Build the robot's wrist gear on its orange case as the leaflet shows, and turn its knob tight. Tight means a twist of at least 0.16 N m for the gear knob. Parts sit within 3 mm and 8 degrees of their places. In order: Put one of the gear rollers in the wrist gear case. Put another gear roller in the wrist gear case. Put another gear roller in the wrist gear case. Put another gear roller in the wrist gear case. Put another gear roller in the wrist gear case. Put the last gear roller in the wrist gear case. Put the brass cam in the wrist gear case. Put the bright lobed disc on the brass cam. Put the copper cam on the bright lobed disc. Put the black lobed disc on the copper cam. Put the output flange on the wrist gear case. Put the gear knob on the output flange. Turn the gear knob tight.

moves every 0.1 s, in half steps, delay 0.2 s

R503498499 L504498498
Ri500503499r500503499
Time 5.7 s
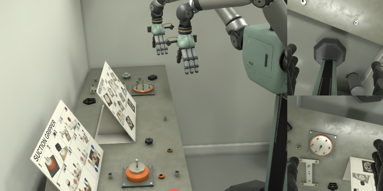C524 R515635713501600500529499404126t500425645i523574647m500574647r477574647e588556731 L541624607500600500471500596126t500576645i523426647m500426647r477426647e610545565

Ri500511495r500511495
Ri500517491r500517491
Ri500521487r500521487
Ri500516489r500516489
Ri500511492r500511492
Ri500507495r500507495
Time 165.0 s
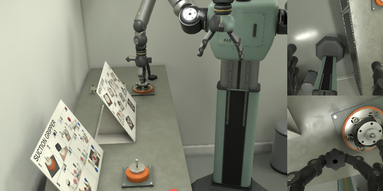C524 R491677711501600500520500598025t500478645i523578645m500521646r477577645e518533718 L568593545500600500405500530126t500576645i523426647m500426647r477426647e641514578

R498524544502494501500e458520485
R499518521e473518494
Re489508498
hold
hold
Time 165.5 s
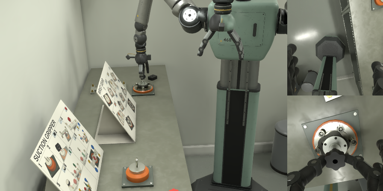C524 R490681727501600500515500599025t500478645i523578645m500521646r477577645e510535713 L567593545500600500405500530126t500576645i523426647m500426647r477426647e641514578

hold
R502502501e492502495
R503504499502500501500e485504490
R503506499e481504488
R503506499e481508488
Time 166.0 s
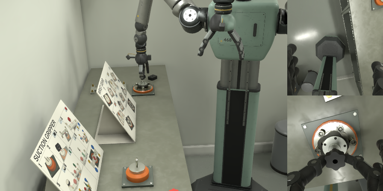C524 R491681727501600501515499599025t500478645i523578645m500521646r477577645e508535712 L568593545500600500405500530126t500576645i523426647m500426647r477426647e641514578

R502508501e484512495
R503508502
R503508502
R504508500
R503498502
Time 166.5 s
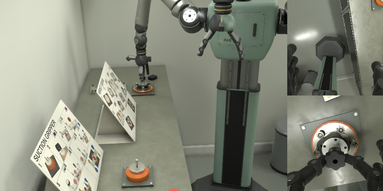C524 R491683726500600501515499599025t500478644i523578645m500521646r477577645e505537711 L568593545500600500405500530126t500576645i523426647m500426647r477426647e641514578

hold
hold
hold
hold
hold
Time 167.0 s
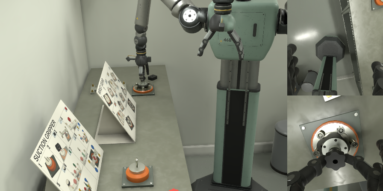C524 R491683726500600501515499599025t500478644i523578645m500521646r477577645e505537711 L568593545500600500405500530126t500576645i523426647m500426647r477426647e641514578

R504498500499548502500e492502495
R504498500497596501500e495502497
R504498500497612498500e497504498
R504498500498614499500e502502504
R506500499500614500500t500512496m500482494e501502503
R506498499500612500500e495502497
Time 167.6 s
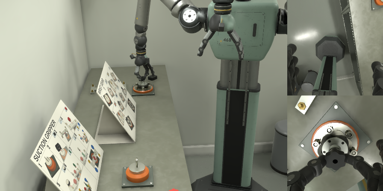C524 R491683727501600500581499559025t500478644i523578645m500521646r477577645e505537711 L568593545500600500405500530126t500576645i523426647m500426647r477426647e641514578

R506498499500614500500e498502499
R505500496500616500500e499502502
R505498496500614500500m500484494e502502504
R505500496500614500500t500512496e497502501
R502500497499614502500m500485495e501504503
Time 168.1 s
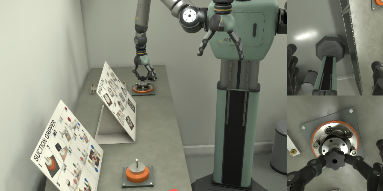C524 R491683726501600500590500457025t500477645i523578645m500520646r477577645e505537711 L568593545500600500405500530126t500576645i523426647m500426647r477426647e641514578

R502498497497614501500e495502497
R502498497497614501500
R502500497500614500500e496502500
R500500496500614500500
R499500497498612499500e497504498
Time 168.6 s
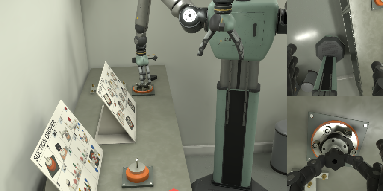C524 R491683726500600500515500401025t500477645i523578645m500520646r477577645e506537711 L568593545500600500405500530126t500576645i523426647m500426647r477426647e641514578

R501500498497612501500e497504498
R501498498500612500500e493502496
R501500498500614500500e501504506
R501500498500612500500e499502502
R501498498499614502500
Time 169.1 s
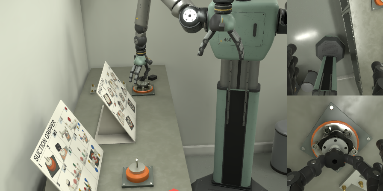C524 R490683726501600500414501448025t500477645i523578645m500520646r477577645e506537711 L568593545500600500405500530126t500576645i523426647m500426647r477426647e641514578

R500500500500614500500t500509497m500489496
R502500501500612500500t500503499m500496499
R502500501500606500500t500499500m500500501e524506525
R502500501499564502500m500501500
R500500500499524502500t500499500
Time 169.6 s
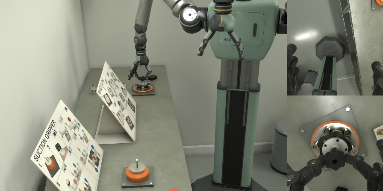C524 R490683726501600500413501549027t500477645i523578645m500521647r477577645e511538717 L568593545500600500405500530126t500576645i523426647m500426647r477426647e641514578

R501500498500504500500t500499500m500500499
R502498501t500497500m500502500
R502498501t500494500i500508496m500506500r500508496
R502498501500494500500t500494500i500514492m500506500r500515492
R503498499500456500500t500497500i500514492m500504500r500516491
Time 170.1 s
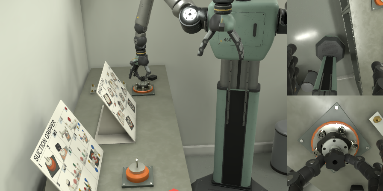C524 R490683726501600500419501558033t500473645i523579645m500524647r477579645e512538718 L568593545500600500405500530126t500576645i523426647m500426647r477426647e641514578

R503498499500412500500i500513491r500513491
R502498501500390500500i500512492r500511492
R502498501500388500500i500510493r500509493
R503498499499384502500
R503500499499386502500
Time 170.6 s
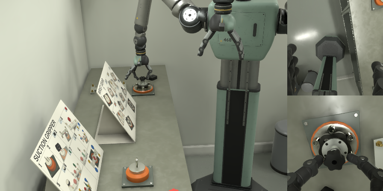C524 R490683726501600500401501485040t500470645i523600631m500528647r477600631e506537711 L568593545500600500405500530126t500576645i523426647m500426647r477426647e641514578

R503498502500386500500i500501499r500501499
R503498502500386500500i500502498
R504498500500386500500
R503498499499384502500
R503500499500386500500t500501500i500503497r500502498
